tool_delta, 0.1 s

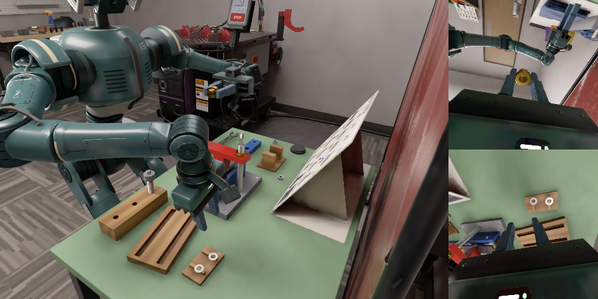R -30 409 444, 12 98 19, -53 22 -82, 36. L -24 225 708, -54 0 -84, 84 0 -54, 29. Base. Camera 522, 1 49 87, 100 -1 0

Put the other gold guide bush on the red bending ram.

R511512522486500501500 L500500500500500500471 B500500500
